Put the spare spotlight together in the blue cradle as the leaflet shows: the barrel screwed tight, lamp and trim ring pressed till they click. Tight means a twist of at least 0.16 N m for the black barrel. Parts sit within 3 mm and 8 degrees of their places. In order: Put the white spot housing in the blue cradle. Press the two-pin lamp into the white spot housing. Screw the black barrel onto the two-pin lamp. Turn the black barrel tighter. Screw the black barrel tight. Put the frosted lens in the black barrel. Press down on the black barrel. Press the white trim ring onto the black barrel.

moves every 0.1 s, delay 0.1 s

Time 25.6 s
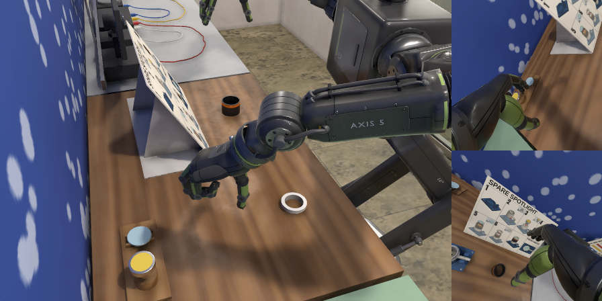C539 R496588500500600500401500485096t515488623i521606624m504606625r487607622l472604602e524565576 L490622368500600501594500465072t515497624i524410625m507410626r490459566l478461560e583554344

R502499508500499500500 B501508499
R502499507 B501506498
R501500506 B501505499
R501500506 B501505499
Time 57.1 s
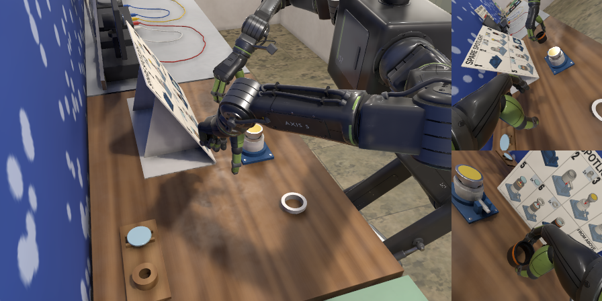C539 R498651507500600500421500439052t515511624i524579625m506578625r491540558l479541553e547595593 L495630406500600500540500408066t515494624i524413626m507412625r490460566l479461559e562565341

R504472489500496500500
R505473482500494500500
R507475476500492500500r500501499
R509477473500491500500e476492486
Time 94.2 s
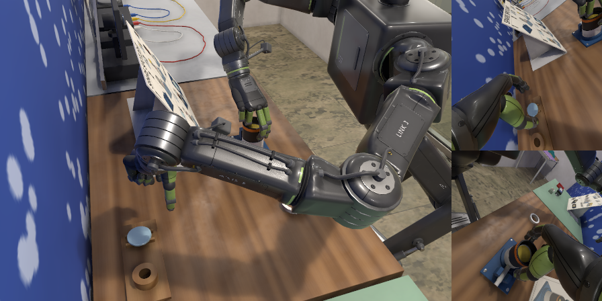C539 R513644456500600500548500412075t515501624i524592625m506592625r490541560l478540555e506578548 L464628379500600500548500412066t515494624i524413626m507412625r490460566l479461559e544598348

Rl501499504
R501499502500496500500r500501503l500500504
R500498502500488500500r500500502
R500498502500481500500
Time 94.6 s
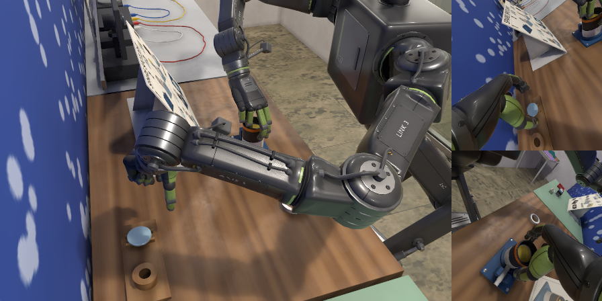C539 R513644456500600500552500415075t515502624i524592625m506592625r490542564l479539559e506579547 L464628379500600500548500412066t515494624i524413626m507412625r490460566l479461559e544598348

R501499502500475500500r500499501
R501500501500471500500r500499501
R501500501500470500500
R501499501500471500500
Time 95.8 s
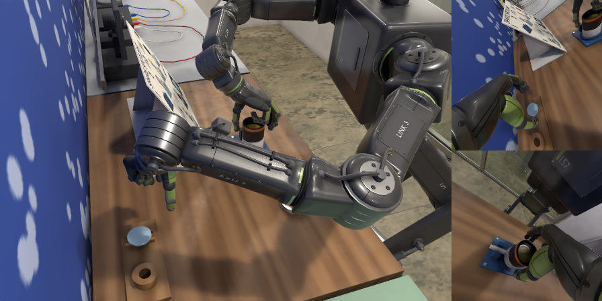C539 R513644456500600499595500531074t515502624i524592625m506592625r490540566l478539560e501585518 L464628379500600500548500412066t515494624i524413626m507412625r490460566l479461559e544598348

R500499501501470500500
R501500501500470500500
R501500501500471500500
R502499502500471501500
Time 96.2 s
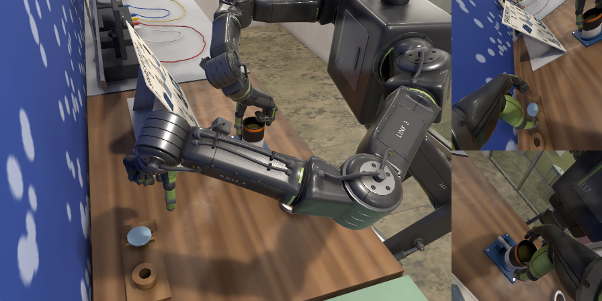C539 R512644456501600500576500565074t515502624i524592625m506592625r490540566l478539560e502584509 L464628379500600500548500412066t515494624i524413626m507412625r490460566l479461559e544598348

R501498502500471501500
R501499501500471500500
R501499500500471500500
R501499501500470500500
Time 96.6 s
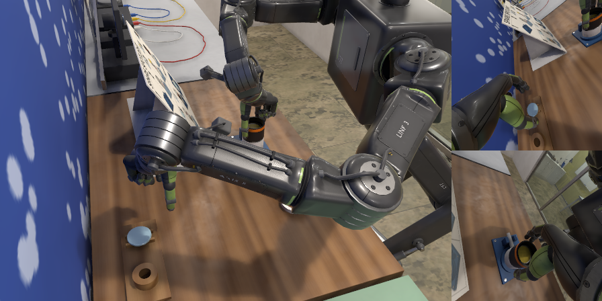C539 R513644457501600500541500591074t515502624i524592625m506592625r490540566l478539560e503582504 L464628379500600500548500412066t515494624i524413626m507412625r490460566l479461559e544598348

R501499501500470501500
R502499501500471501500
R501499501500471500500
R501499501500471500500
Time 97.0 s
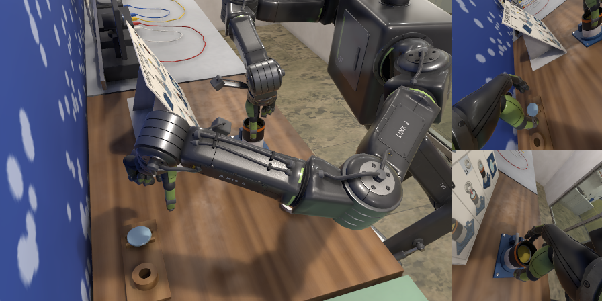C539 R513644456500600500497500600074t515502624i524592625m506592625r490540566l478539560e504580502 L464628379500600500548500412066t515494624i524413626m507412625r490460566l479461559e544598348

R501499501500471500500
R501499501500471500500
R501499501500471500500e498504506
R501499501500471500500
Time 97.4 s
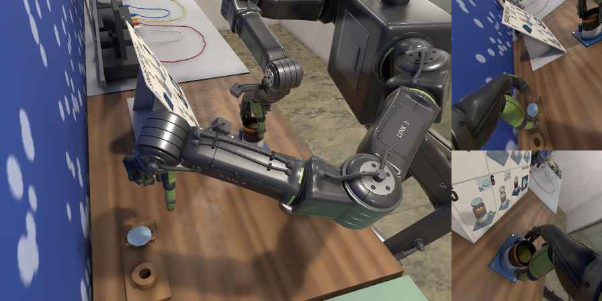C539 R513644457500600500454500589074t515502624i524592625m506592625r490540566l478539560e504578503 L464628379500600500548500412066t515494624i524413626m507412625r490460566l479461559e544598348

R501500501500471500500
R501499501499470501500e498499511
R501499501499470501500
R501499501500471500500e501482511
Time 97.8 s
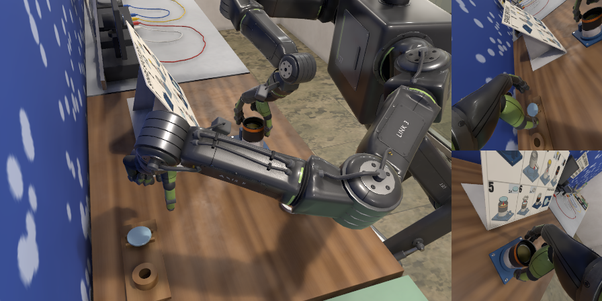C539 R513644456500600500416500555074t515502624i524592625m506592625r490540566l478539560e503577509 L464628379500600500548500412066t515494624i524413626m507412625r490460566l479461559e544598348

R501499501500471500500
R501498501500471500500 L501498501
R501499501500471500500
R500499502500471500500e499498525
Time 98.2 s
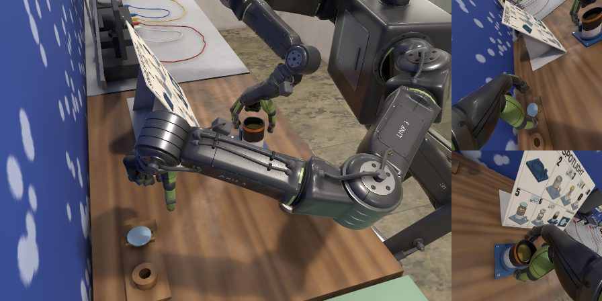C539 R513644456500600500402500519074t515502624i524592625m506592625r490540566l478539560e503570516 L464628379500600500548500412066t515494624i524413626m507412625r490460566l479461559e544598348

R500499501499471500500
R501499501499471500500
R502499501500470500500
R501499501500470500500
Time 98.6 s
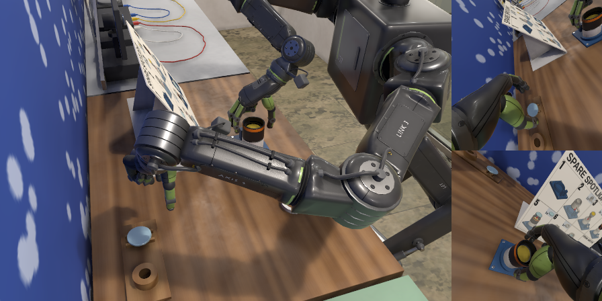C539 R513644456500600500405500469074t515502624i524592625m506592625r490540566l478539560e503569528 L464628379500600500548500412066t515494624i524413626m507412625r490460566l479461559e543598348

R501499502499471500500
R501499502499471500500
R501499502500471500500
R500499501500471500500
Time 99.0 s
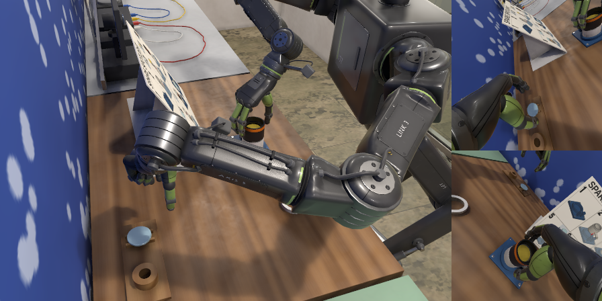C539 R513644457500600500424500436074t515502624i524592625m506592625r490540566l478539560e506568542 L464628379500600500548500412066t515494624i524413626m507412625r490460566l479461559e544598348

R500499501500470500500e509489519
R500499501499473500500
R500499500499479500500
R500499500500487500500
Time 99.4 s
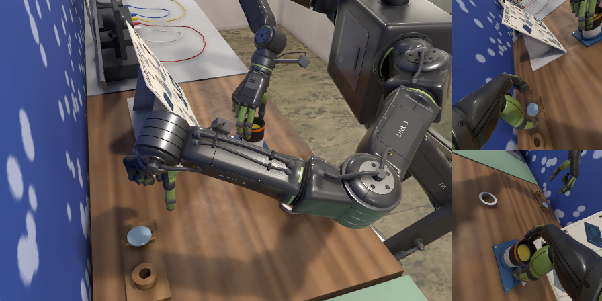C539 R512644457500600500459500409074t515502624i524592625m506592625r490540566l478539560e509564548 L464628379500600500548500412066t515494624i524413626m507412625r490460566l479461559e544598348

R501499500500494500500
hold
R501499501
Rt500507500i500493500m500494500
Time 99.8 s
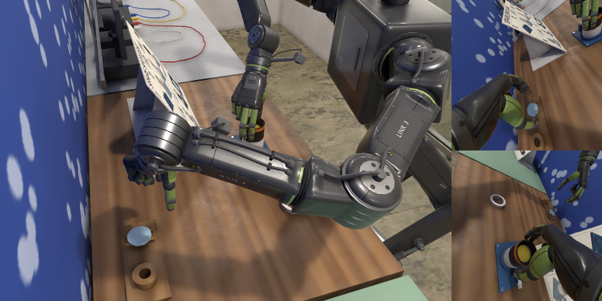C539 R512644456500600500464500407074t515502624i524592625m506592625r490540566l478539560e510563548 L464628379500600500548500412066t515494624i524413626m507412625r490460566l479461559e544598348

Rt500513500i500487500m500488500
Rt500513500i500487500m500488500
Rt500505500i500494500
Rt500505500i499499500m500500499l501500499
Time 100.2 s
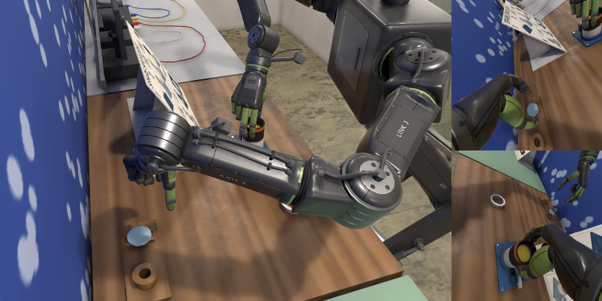C539 R512644456500600500464500407054t515511624i524581625m506581625r490540566l478539560e510563548 L464628379500600500548500412066t515494624i524413626m507412625r490460566l479461559e544598348

Rt501513499i499495500m500497499r500500497l501500497
Rt501521497i499492499m500494498
Rt501519497i499491499r500500497
Rt501520497i499487499m500489498r500500497l501500497
hold
Rr500500497
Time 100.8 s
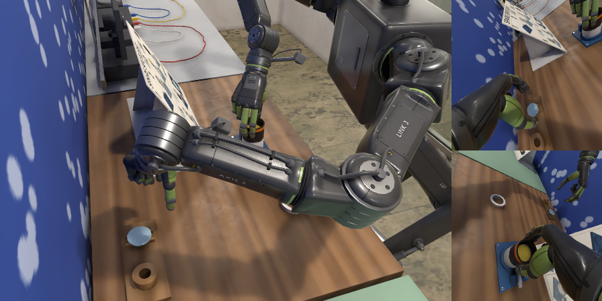C539 R512644456500600500464500407052t515514624i524581625m506581625r490540561l479539556e510563548 L464628379500600500548500412066t515494624i524413626m507412625r490460566l479461559e544598348

Rr500500497l500500498
hold
R501499501500501500500
R501499501500508500500m500491498r499501498l500501498
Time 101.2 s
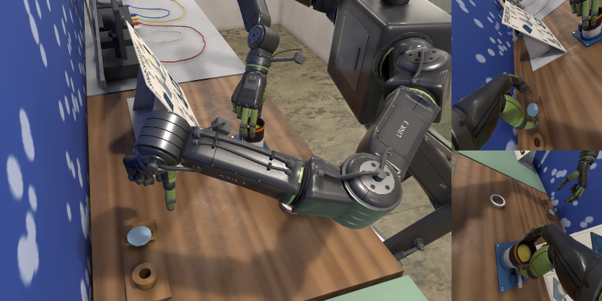C539 R512644456500600500464500407052t515514624i524580626m506580625r491540558l479539553e510563548 L464628379500600500548500412066t515494624i524413626m507412625r490460566l479461559e544598348

R501499501500515500500
R501499501500518500500
R501499501500518500500
R501499501500518500500t502521497r500502499l500501499
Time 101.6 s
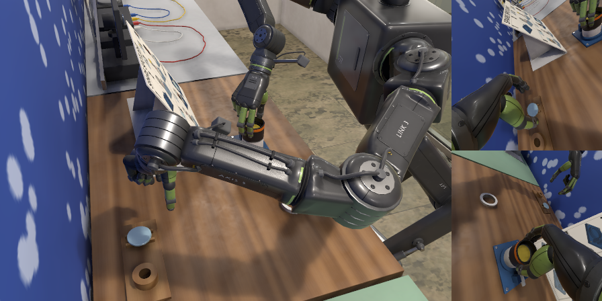C539 R512644456500600500444500417051t514514624i524580626m506580625r490541557l479540552e508567546 L464628379500600500548500412066t515494624i524413626m507412625r490460566l479461559e544598348

R501499501500518501500
R501499501500518501500
R501499501500518500500
R500499501500518500500
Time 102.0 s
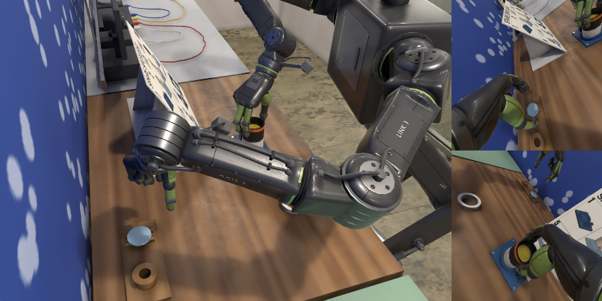C539 R513644456500600500422500438052t514514624i524580626m506580625r490543556l478541551e505569540 L464628379500600500548500412066t515494624i524413626m507412625r490460566l479461559e544598348

R500500501500518500500
R501500501500518500500e497499478
R501500501500518500500
R500500501501518500500
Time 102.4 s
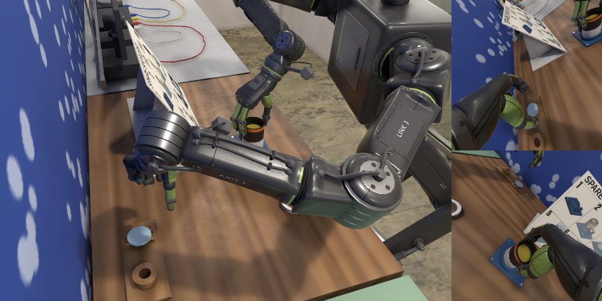C539 R513644456500600499409500458052t514513624i524580626m506580625r490543556l478541551e504569532 L464628379500600500548500412066t515494624i524413626m507412625r490460566l479461559e543598348

R500499501501518500500
R501499502500518500500
R501500501500519500500
R501500501500519501500
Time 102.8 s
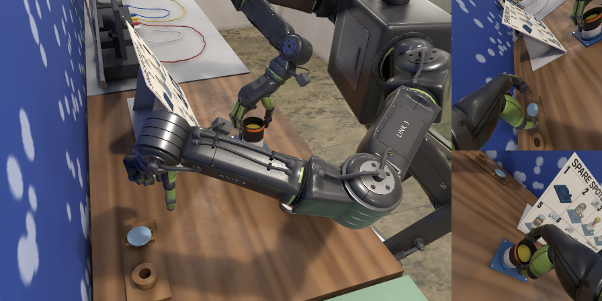C539 R513644456500600499401500484052t514513624i524580626m506580625r490543556l478541551e503571524 L464628379500600500548500412066t515494624i524413626m507412625r490460566l479461559e543598348

R501500501500518501500
R500500501500518500500
R500500502500518500500
R500500502501518500500t503522497m500491499l500501500
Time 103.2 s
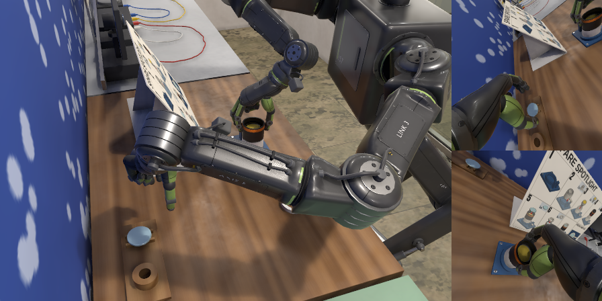C539 R513644456500600499401500515052t514513624i524580626m506580625r490543556l478541551e503573517 L464628379500600500548500412066t515494624i524413626m507412625r490460566l479461559e543598348

R500500502501518500500e502498483
R501500501500518500500e503491484
R501500501500518500500
R500500502500518500500e500510490
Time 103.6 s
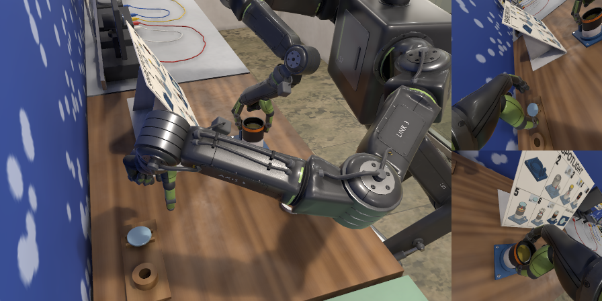C539 R513644456500600500409500542052t515513625i524579626m506580625r490543556l478542551e504571510 L464628379500600500548500412066t515494624i524413626m507412625r490460566l479461559e543598348

R500500502500518500500e498521493
R500500502500518500500
R501500501500518500500
R501500501500518500500
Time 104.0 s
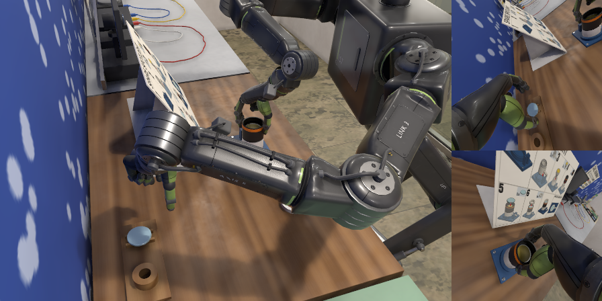C539 R513644457500600500422500562052t515513625i524579626m506580625r490543556l478542551e503578507 L464628379500600500548500412066t515494624i524413626m507412625r490460566l479461559e543598348

R500500501500518500500
R500500502500518500500
R501500502500518500500
R501500501500518500500
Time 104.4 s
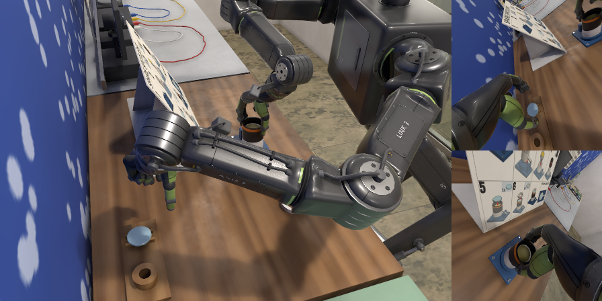C539 R513644456500600500444500583052t515513625i524579626m506580625r490543556l478542551e503580505 L464628379500600500548500412066t515494624i524413626m507412625r490460566l479461559e543598348

R500500501500518500500e501503494
R500500501500518500500
R500500501500518500500e502499493
R501500501500519500500
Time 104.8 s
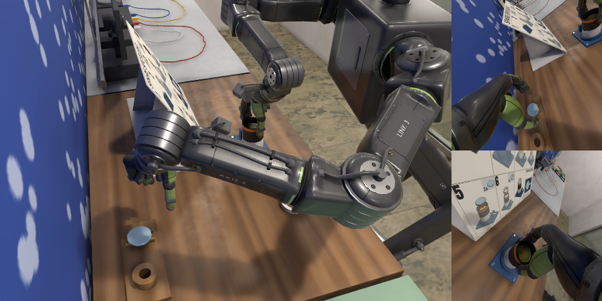C539 R513644456500600500465500594052t515513625i524579626m506580625r490543556l478542551e504581503 L464628379500600500548500412066t515494624i524413626m507412625r490460566l479461559e543598348

R501500501500517500500
R500500501500510500500
hold
hold
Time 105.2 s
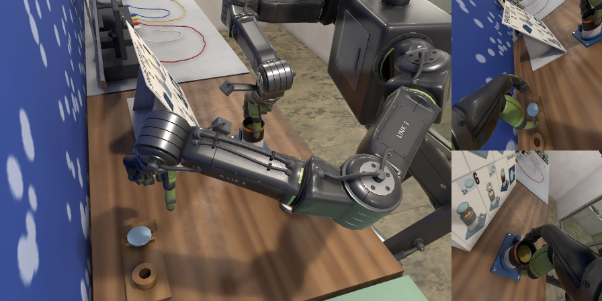C539 R513644456500600500484500599052t514513625i524579626m506580625r490543556l478542551e504582502 L464628379500600500548500412066t515494624i524413626m507412625r490460566l479461559e543598348

R501500502500508500500
R501500502500515500500
R500500502500518500500t504522496i499490498m499492498
R501500502500518500500
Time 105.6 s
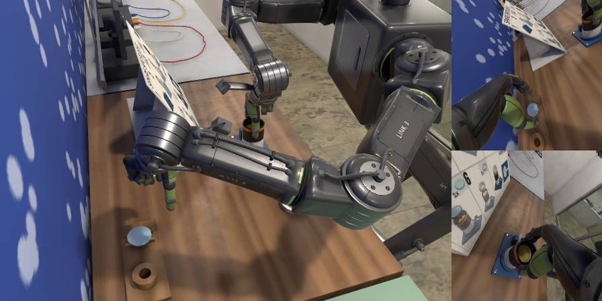C539 R513644456500600500499500600052t515513625i524579626m506580625r490543556l478542551e504583502 L464628379500600500548500412066t515494624i524413626m507412625r490460566l479461559e543598348

R501500502500518500500
R501500502500518500500
R500500502500518500500
R500500502500518500500
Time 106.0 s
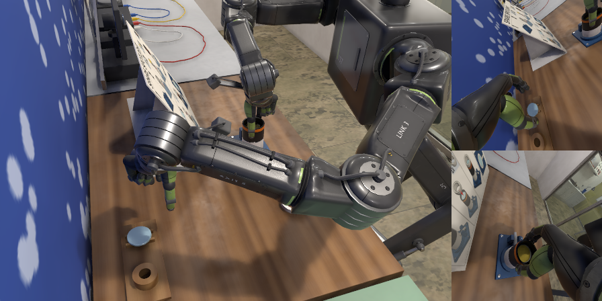C539 R513644456500600500529500596051t516513624i524579625m505579625r490543556l478542551e503585504 L464628379500600500548500412066t515494624i524413626m507412625r490460566l479461559e543598348

R501500502500518500500
R501500502500518500500
R501500502500518500500
R501500503500518500500
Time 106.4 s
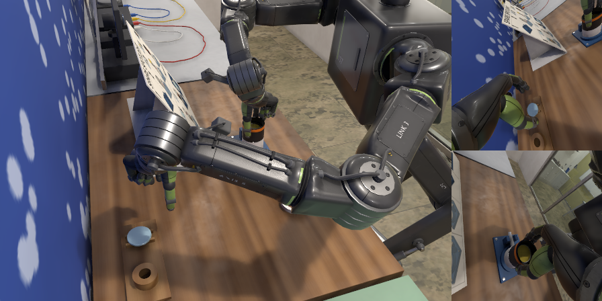C539 R513644456500600500553500585051t515513624i524579625m505579625r490543556l478542551e503586506 L464628379500600500548500412066t515494624i524413626m507412625r490460566l479461559e543598348

R501499502500518500500
R501499502500518500500e498500506
R501500502500518500500e499493506 Le500499500
R501500502500518500500e499490505
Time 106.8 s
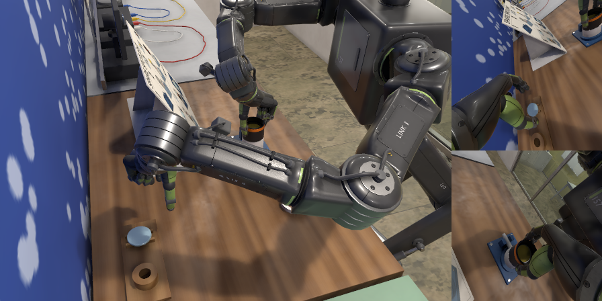C539 R513644456500600500574500568051t516513624i524579625m505579625r490543556l478542551e502585509 L464628379501600500548500412066t515494624i524413626m507412625r490460566l479461559e544598348

R501499502500518500500t502522497m501493499
R501499502500518500500
R501500501500518500500
R501500501500518500500
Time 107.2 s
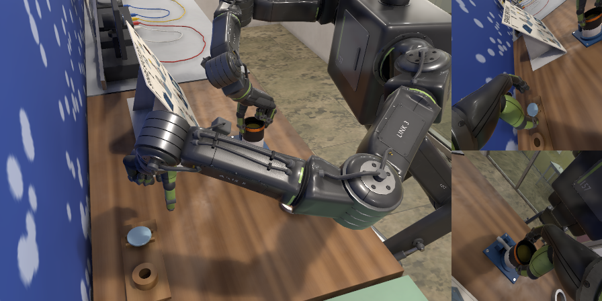C539 R513644456500600500587500549052t515513624i524579625m506580625r490543556l478542551e502584514 L464628379500600500548500412066t515494624i524413626m507412625r490460566l479461559e544598348

R501500501500518500500
R501500502500517500500
R501500502500511500500
hold
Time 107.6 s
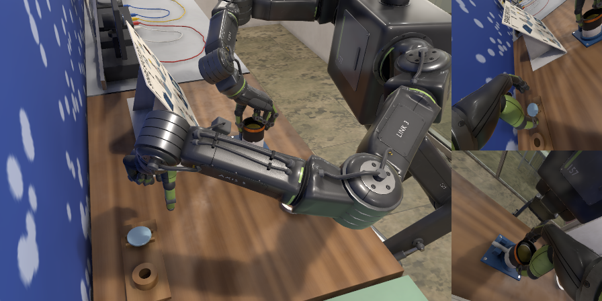C539 R513644456500600500597500525052t514513624i524579625m506580625r490543556l478542551e501585519 L464628379500600500548500412066t515494624i524413626m507412625r490460566l479461559e544598348

hold
R501500501500506500500
R501500501500512500500
R501500501499514500500t505522497i498490499m499492499
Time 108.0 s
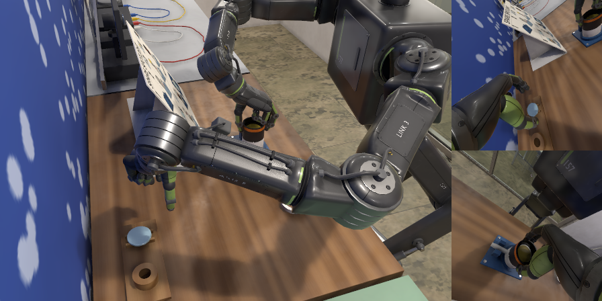C539 R513644456500600500599500515052t514513624i524579625m506580625r490543556l478542551e501585520 L464628379500600500548500412066t515494624i524413626m507412625r490460566l479461559e544598348

R501500502499515500500
R501500502500515500500
R501500501500515500500
R501499501500514500500
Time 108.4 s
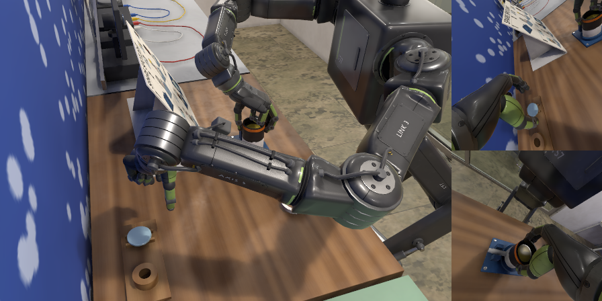C539 R513644456500600500600500493052t516513624i523580625m505580625r490543556l478542551e501585526 L464628379500600500548500412066t515494624i524413626m507412625r490460566l479461559e544598348

R501499501500513500500
R501499502500509500500
Rt502521496
hold
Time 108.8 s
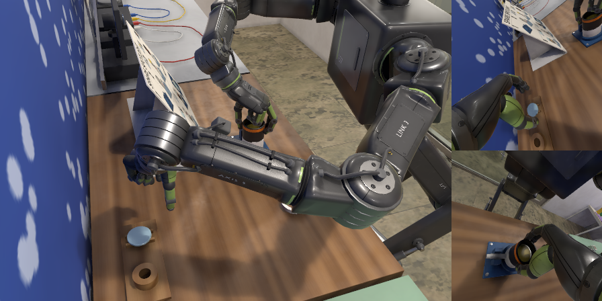C539 R513644456500600500598500480052t516514624i523580625m505580626r490543556l478542551e502585529 L464628379500600500548500412066t515494624i524413626m507412625r490460566l479461559e544598348

hold
R501499501500506500500
R501499501500512500500
R501499501499514500500t501521497
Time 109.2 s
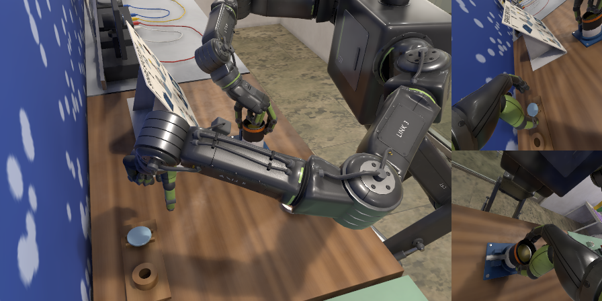C539 R513644456500600500595500470052t516514624i523580625m505580626r490543556l478542551e502585531 L464628379501600500548500412066t515494624i524413626m507412625r490460566l479461559e544598348

R502499501499515500500
R502499501500515500500
R501499501500514500500
R501499501500514500500
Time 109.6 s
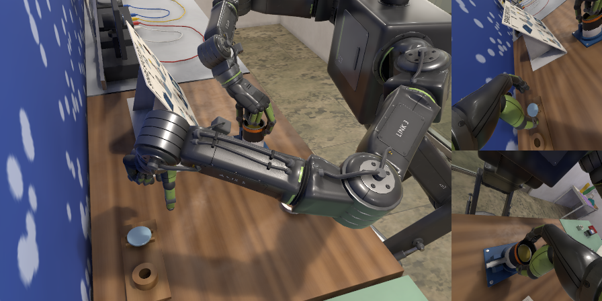C539 R513644456500600500588500452052t515514624i524580625m505580626r490543556l478542551e503584537 L464628379500600500548500412066t515494624i524413626m507412625r490460566l479461559e544598348

R501499501500513500500
R501499501500508500500
hold
hold
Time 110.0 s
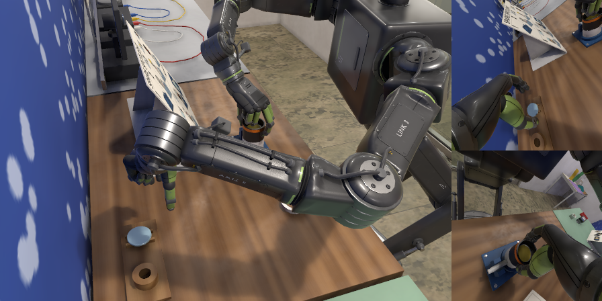C539 R513644456501600500581500441052t514514624i524580625m505580626r490543556l478542551e503583540 L464628379500600500548500412066t515494624i524413626m507412625r490460566l479461559e544598348

R501499501500505500500e501494503
R501499501500510500500e502494507
R501499502500512501500
R501499501500512500500
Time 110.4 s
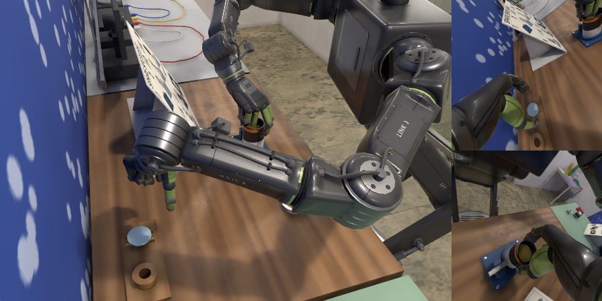C539 R513644456500600500572500431052t514514624i524580625m505580626r490543556l478542551e504581543 L464628379501600500548500412066t515494624i524413626m507412625r490460566l479461559e544598348

R501499501500512500500
R501499501500511500500
hold
R501499501499502500500
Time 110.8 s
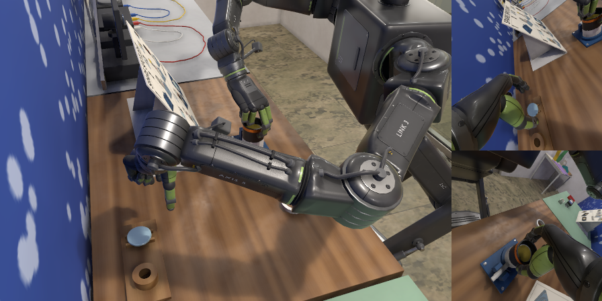C539 R513644456500600500563500422052t514514624i524580625m505580626r490543556l478542551e505580545 L464628379500600500548500412066t515494624i524413626m507412625r490460566l479461559e544598348

hold
hold
R501499501500504500500
R501500501500508500500
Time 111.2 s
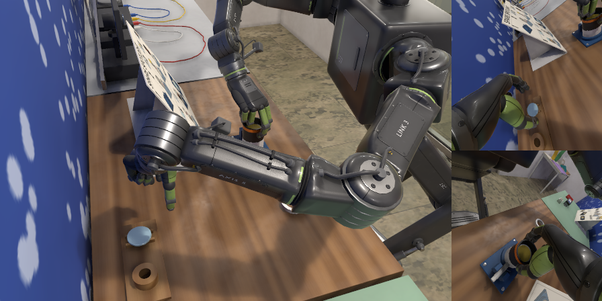C539 R513644456501600499559499420052t514514624i524580625m505580626r490543556l478542551e505580546 L464628379500600500548500412066t515494624i524413626m507412625r490460566l479461559e544598348

R501500501500510501500
R501500501500510500500
R501500501500510500500
R501500501500510500500
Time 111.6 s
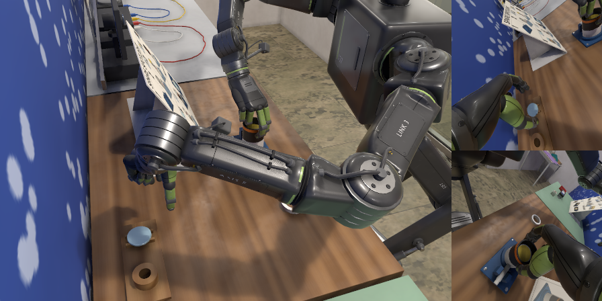C539 R513644456500600500547500412052t514514624i524580625m505580626r490543556l478542551e507577548 L464628379500600500548500412066t515494624i524413626m507412625r490460566l479461559e544598348

R500500500500510500500
R500499500500509500500
R500499501500506500500
R501500501500502500500
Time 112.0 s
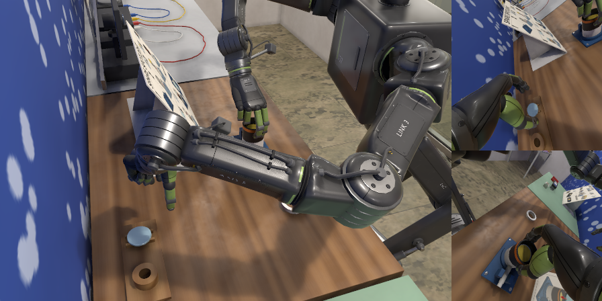C539 R512644456500600500537499407052t515514624i524580625m505580626r490543556l478542551e507574549 L464628379500600500548500412066t515494624i524413626m507412625r490460566l479461559e544598348

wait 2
Rt501511499i500494499m500495499
Rt500499500i500499500m500499500
Rt500498500i500502500m500502500
Rt500496500i500504500m500504500
Rt500490500i500511500m500511500r500499502l500499501
Rt500489500i500511500r500497503l501497503
